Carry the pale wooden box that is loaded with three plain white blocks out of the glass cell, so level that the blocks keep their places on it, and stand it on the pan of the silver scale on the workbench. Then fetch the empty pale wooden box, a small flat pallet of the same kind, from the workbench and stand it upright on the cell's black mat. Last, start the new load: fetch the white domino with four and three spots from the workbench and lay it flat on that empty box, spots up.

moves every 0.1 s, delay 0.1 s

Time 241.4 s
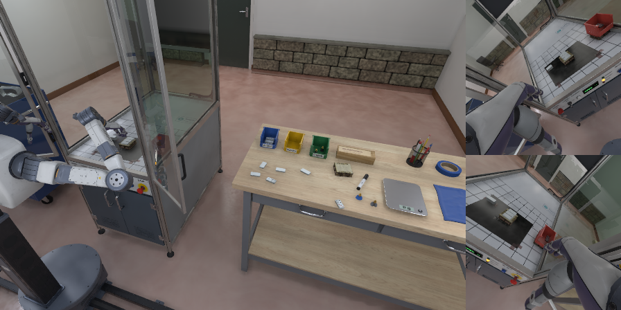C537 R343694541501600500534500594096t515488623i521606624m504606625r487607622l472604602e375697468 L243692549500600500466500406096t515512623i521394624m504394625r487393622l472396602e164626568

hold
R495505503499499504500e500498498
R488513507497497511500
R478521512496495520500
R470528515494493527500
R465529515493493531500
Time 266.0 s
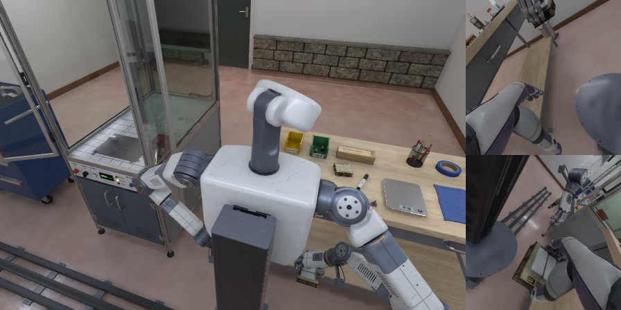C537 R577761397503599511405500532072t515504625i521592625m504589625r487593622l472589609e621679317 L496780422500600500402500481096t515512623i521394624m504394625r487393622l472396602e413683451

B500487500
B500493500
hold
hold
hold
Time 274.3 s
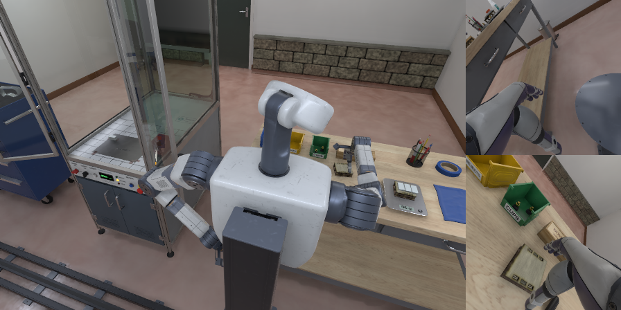C537 R648723528511599497515501599096t515487623i521606624m504606626r487607622l472604602e624678425 L501780421500600500402500481096t515512623i521394624m504394625r487393622l472396602e419683449

hold
hold
hold
R500508500501500500500
R500516500
R499518499
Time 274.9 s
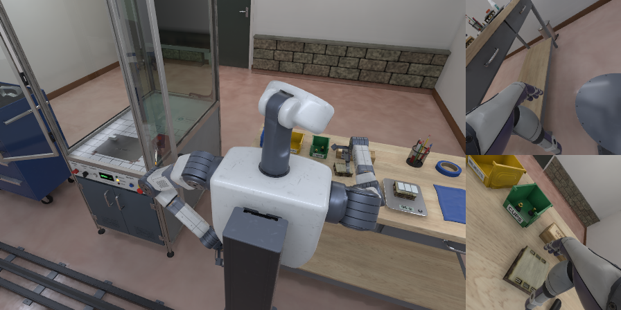C537 R648724529512599498514500599096t515487623i521606624m504606626r487607622l472604602e623678425 L501780420500600500402500481096t515512623i521394624m504394625r487393622l472396602e419683449

R499513500
R500510500
R500509500
hold
R500502500
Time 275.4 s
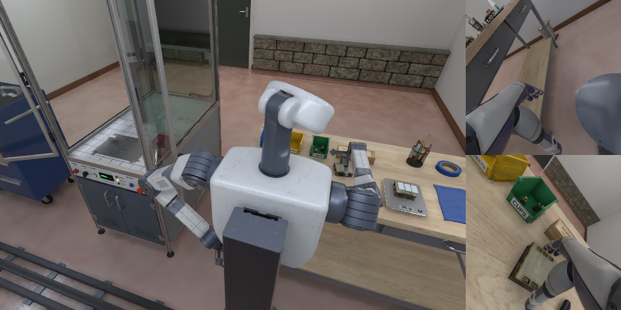C537 R647731529512599498514500599096t515487623i521606624m504606626r487607622l472604602e621680425 L501780420500600500402500481096t515512623i521394624m504394625r487393622l472396602e419683449

hold
hold
Rt500514502i500485502m500488500r500488500l500492505
R501500499
Rt500513501i500488500m500489500r500489500
Rt500505502i500501500m500501500r500497500l501496502
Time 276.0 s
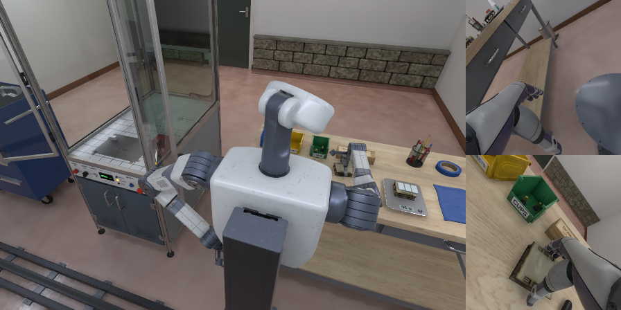C537 R647732529512599498514500599085t515495624i521595626m504597626r487597622l472598606e621680425 L501780420500600500402500481096t515512623i521394624m504394625r487393622l472396602e419683449

Rt500517503i500492502m500498500r500497500
Rt501532501i500483502m500494500r500495500
Rt501537499i499478501m500491500r500494500
Rt501536498i499477500r501493501l500499500
R499500499i499476500m500491500r501492501
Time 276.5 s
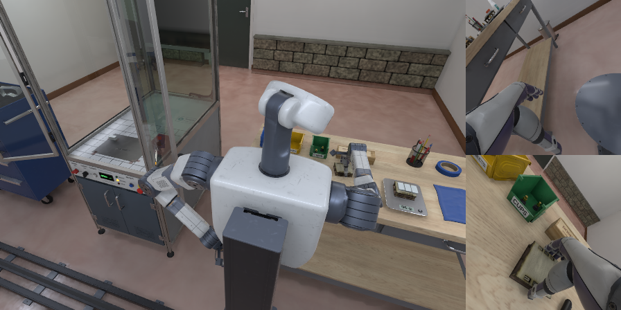C537 R648732528512599498514500599077t516502627i521595626m504594626r487595621l473594607e621680425 L501780420500600500402500481096t515512623i521394624m504394625r487393622l472396602e419683449

Rt500534498i500476500
R500496499i500477500m501493499
R500489501
R500481501
R500478501
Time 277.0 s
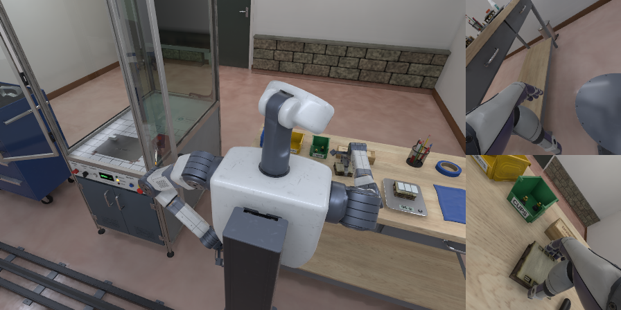C537 R647730528512599498514500599075t516502626i521593626m504592626r488594622l473593607e622680425 L501780420500600500402500481096t515512623i521394624m504394625r487393622l472396602e419683449

R500481500t499535498
R499490500
hold
hold
hold
Li499500500m500507500r500502500
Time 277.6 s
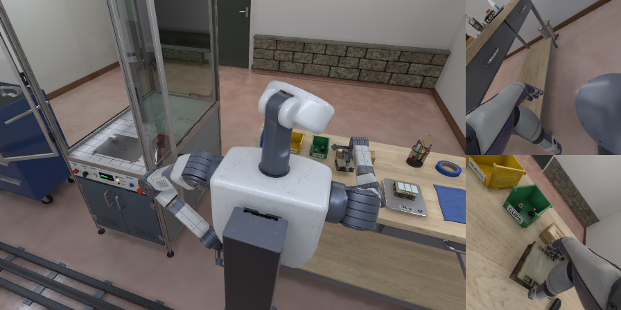C537 R647723528512599498514500599075t515502626i521593626m504592625r488594622l473593607e623679425 L501780421500600500402500481096t515512623i521394624m504394625r487393622l472396602e419683449

Li497500500m500533494r500520501l501508504
Li495500500m501555473r501552487l503537506
Lm502549457r502561457l507561486
Li497500500m502525462r502539448l506552460
Lm501507480r502512463l504524457
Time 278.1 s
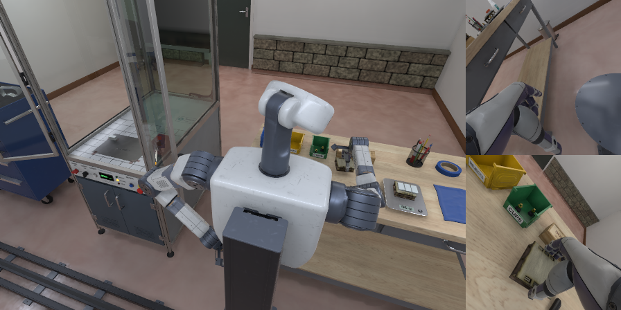C537 R647723528512599498514500599075t515502626i521593626m504592625r488594622l473593607e623679425 L501780421500600500402500480073t515512623i516396624m505453590r489456592l477450599e419683449

Lm500502493r501501489l500503472
Lm500501495r500500498l500500492
R500499498t499534498m499494500 L501501501t500495501i500509501r500500497l500499496
R497492489500497500500 L506509503501497498500t500488501i500516500
R494485478501494500500 L512516506503494497500t500486501i500515496
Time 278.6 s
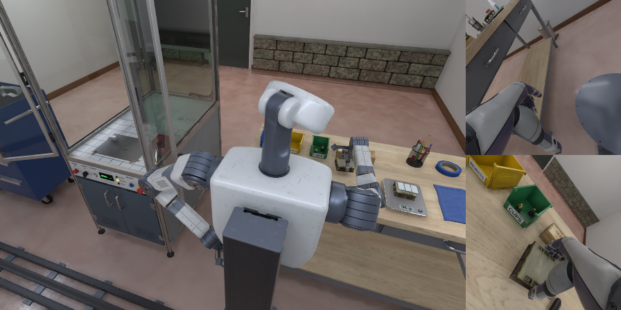C537 R647723528512599498514500599075t514502626i521593626m504592626r488594622l473593607e623679425 L501780421500600500402500480065t515509624i515402625m506457575r490460568l478461561e419683449

R491479464501489500500 L519519507505490495500t500488497i500514486
R490479454500486500500 L526514508508487493500t500490491i501512484
R488480448499483500500e527511453 L535504508509485492500t500488483i501508488
R486483445499481501500 L542492510509484493500t501491486i501503496
R485486443499480501500 L547481511508485494500t499497497i500502499e526524490
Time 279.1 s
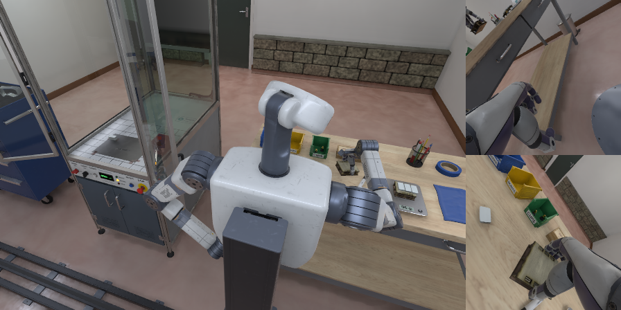C537 R642713508513599502492499600075t514502626i521593626m504592626r488594622l473593607e633686407 L515786425509599512409513462032t516487612i516423608m506457575r490460566l478461560e424693441

R484491442500480501500 L549474510507488496500t499493500i501508498m500500497r500500498l501500498e528521495
R481495443500480500500 L549468511506490498500t500498499i500502499m500500499r500500499l501500500e529518499
R480498443499480500500 L547464511504492499500t501494496i501504499m500500498r500499498l500500498e529516500
R479502445499480500500t501533498 L544463512502494499500t500504500i499497501m500500501r500500501l500500501e530513504
R479506445499480501500 L544462514501496500500t500501498i499496501e532511508
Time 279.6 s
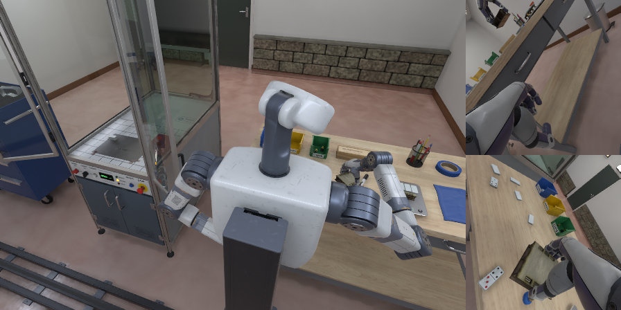C537 R633710480512599506459499591075t514502626i521593626m504592626r488594622l473593607e642688381 L538772431511597523418522447023t516480608i517429606m506457573r490460565l479461558e438703438

R478510446500481501500 L542460516500497501500e533508511
R477512446500482501500 L541459516500498501500m500500501e534506512
R476513446500483500500 L538459517499499501500e535503514
R476514447499483500500 L537459518498500501500e536501517
R475518448499484500500 L536459521497500502500e537497520
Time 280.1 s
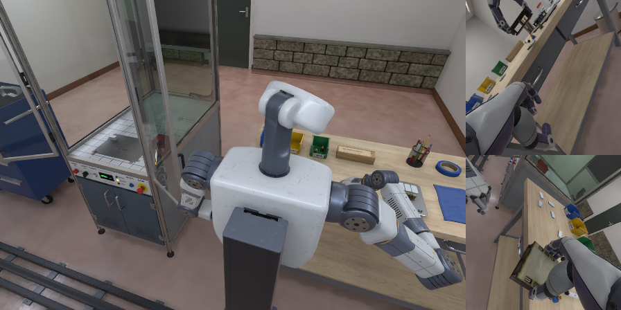C537 R621715453510599510433499574075t514502626i521593626m504592626r488594622l473593607e646684356 L559752439509597523420520444027t516482606i516424607m506457574r490460566l479461560e454707443

R475521450499486500500 L536459523496501502500e538494522
R476524451500487500500 L534460527496502502500e537489524
R476527452500487501500 L533461529495503502500e535486526
R476528454500488501500t502533499 L531464533495504503500e532482527
R476529455500489500500 L530465537494505503500e530478528
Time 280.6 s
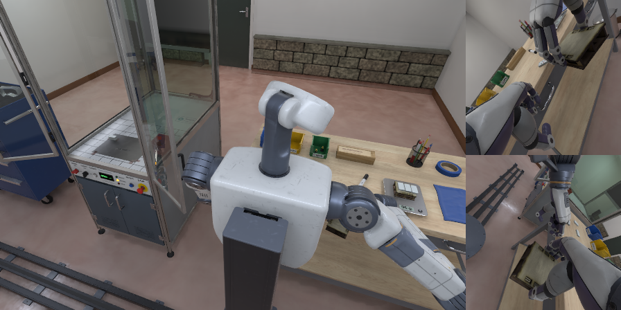C537 R608727428507599513417499556075t514502626i521593626m504592626r488594622l473593607e644676334 L576732451506599515418513445027t516482606i516424607m506457574r490460566l479461560e473703454

R476531457500490500500 L525470544494505503500e523475529
R475534458499491500500 L521475549493505502500e516473528
R475535460500492500500e482498476 L513485554494506502500
R475536460500492500500e481500478 L506492557494506502500
R476536462500493500500 L499502556495504502500
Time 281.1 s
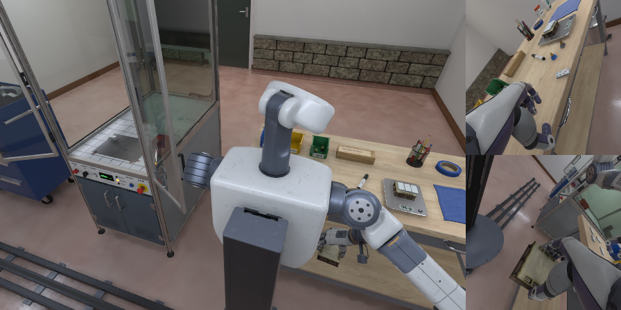C537 R596743407505599514409499542075t515502626i521592626m504592626r488594622l473593607e637672320 L587720474501600504412503452027t516482606i516424607m506457574r490460566l479461560e483691468

R477534466500494500500 L496508552497502501500
R481528473500496500500 L495512541499501500500
R487521481500497500500 L496510529
R493511489 L497506515
L499502506500500500500
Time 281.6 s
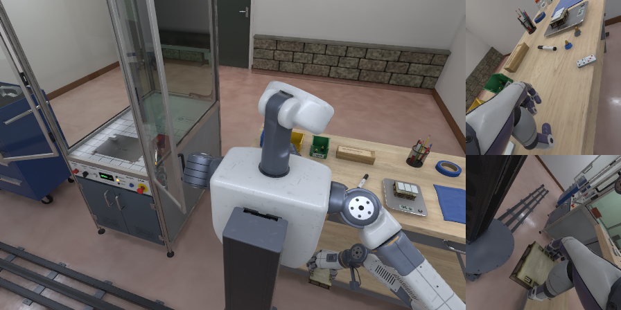C537 R586757394504599514406499534075t515502626i521592626m504592626r488594622l473593607e629673313 L585723495500600500411500455027t516482606i516424607m506457574r490460566l479461560e482685474

hold
hold
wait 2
B500500499
B500500491
B500500475
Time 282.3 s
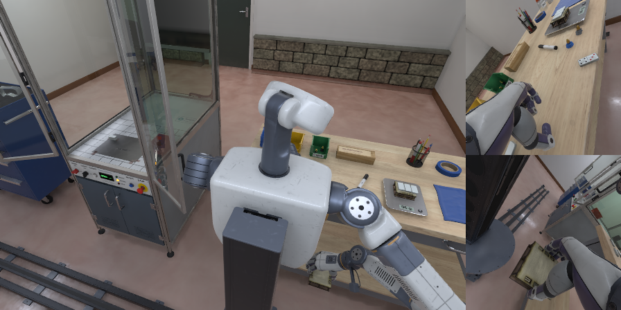C537 R586758393504599514406499534075t515502626i521592626m504592626r488594622l473593607e629673312 L585724495500600500411500455027t516482606i516424607m506457574r490460566l479461560e482685474

B500500457
B500500443
B500500434
B500500430
B500500432
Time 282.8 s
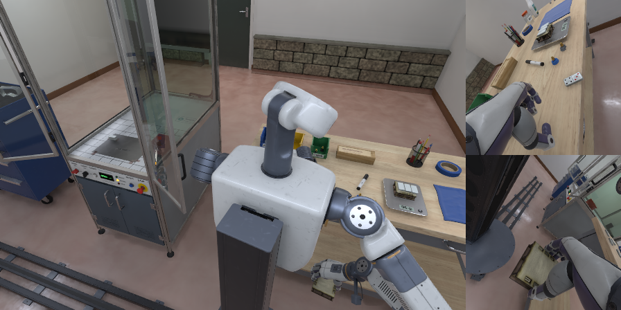C537 R589758383506599514412499548075t515502626i521592626m504592626r488594622l473593607e619672296 L603724484500600500405500470027t516482606i516424607m506457574r490460566l479461560e498685479

L499500500 B500500442
B500500455
B500500472
R499500501499500500500
hold
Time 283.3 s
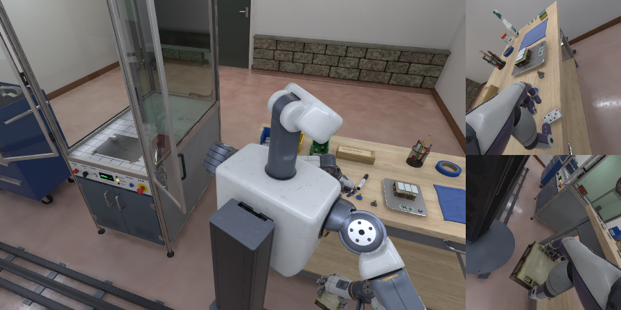C537 R590758370509599512423499564075t515502626i521592626m504592626r488594622l473593607e603672279 L623724466500600500401500488027t516482606i516424607m506457574r490460566l479461560e518685481

hold
R500500500
hold
hold
L502508503
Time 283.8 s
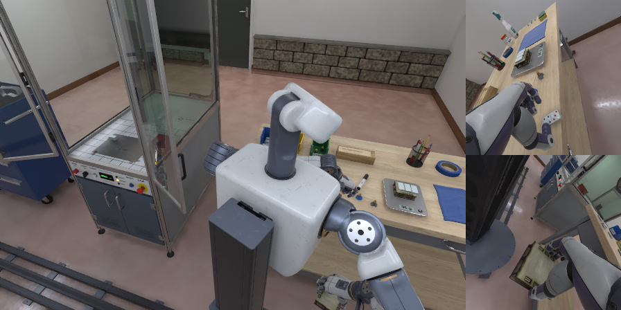C537 R590758370508599511423499564075t515502626i521592626m504592626r488594622l473593607e603673279 L623724466500600500401500488027t516482606i516424607m506457574r490460566l479461560e518685481

L504517507500499500500
Rt500532499m501494500r500493500 L503525506
L502525502
L500522499
L500518499
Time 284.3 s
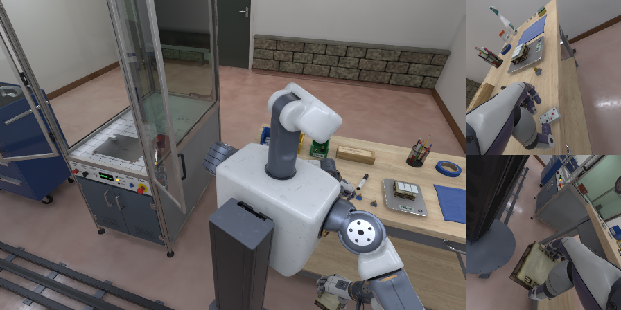C537 R590758370509599511423499564075t515502626i521592626m504592626r487594622l473593607e603673279 L624732468500600500401500487027t516482606i516424607m506457574r490460566l479461560e519687479

L500515500
L500512501
L500506501
hold
hold
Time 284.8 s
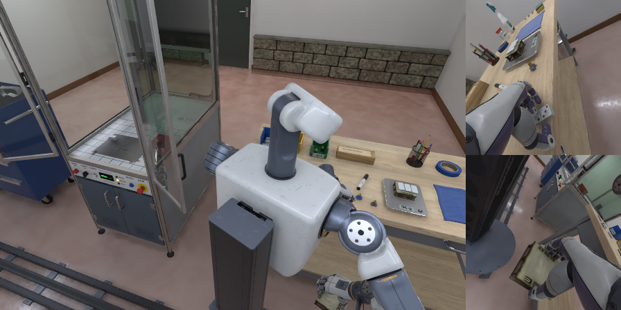C537 R590758370509599511423499564075t515502626i521592626m504592626r487594622l473593607e603673279 L624738468500600500401500487026t516482606i516424607m506457574r490460566l479461560e518689477

Lt501496500i501504501
hold
Li501505500
Lt500498500i500505500
Lt500498500i500505500
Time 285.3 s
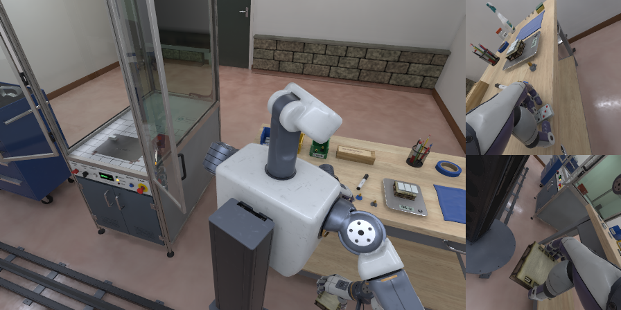C537 R590758370509599511423499564075t515502626i521592626m504592626r487594622l473593607e603673279 L624738468500600500401500487020t517478606i517429607m506457574r490460566l479461560e518689477

Lt500502501i500504501
Lt499504500i500504501
Li500504501
Lt500502500i501505500
Li500505500
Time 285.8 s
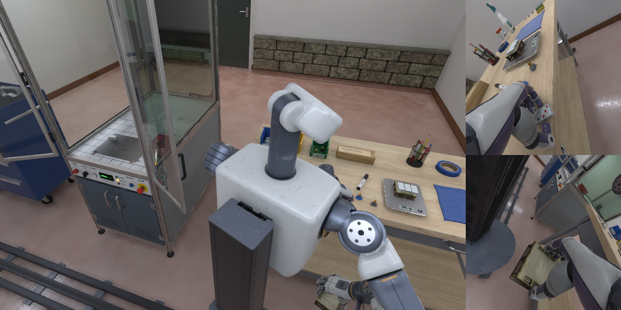C537 R590758370509599511423499564075t515502626i521592626m504592626r487594622l473593607e603673279 L624738468500600500401500487020t516481606i518435608m506457574r490460566l479461560e518689477

Li500505500
Li500504500
Li501504500
Li501504501
Li501504501
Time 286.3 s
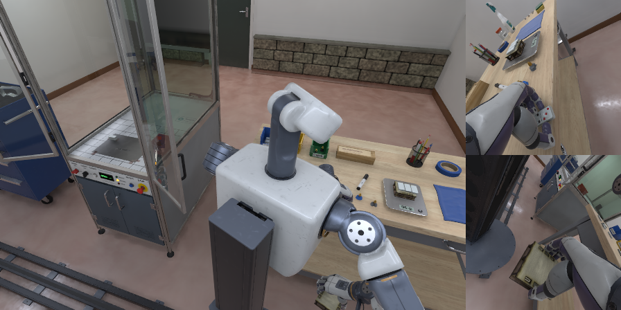C537 R590758370509599511423499564075t515502626i521592626m504592626r487594622l473593607e603673279 L624738468500600500401500487017t516481606i519441607m506457574r490460566l479461560e518689477

L500498500t500498500i500501500
L499492500t500494499i500503498m500500498r500499498l500500498
L500485500t501490497i501506495m500500497r500500497
L500480500i501508494m500500497r500500497l501500497
L500483500t500491497i502513494m500500497r500500497
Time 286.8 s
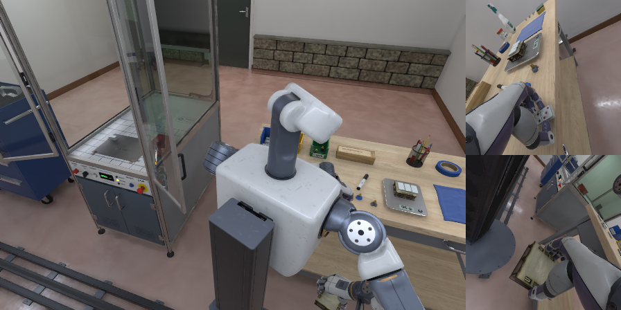C537 R590758370509599511423499564075t515502626i521592626m504592626r487594622l473593607e603673279 L624735468500600500401500487013t518476607i518440609m506457572r490460564l479461558e518689478

Lt499493497i502513494m500500497r500500497l501500498
L501497500m500500497r500500497l500500498
Li503514492m500500497r500500497l500500498
hold
L499499499m500500497r500499497l500499498
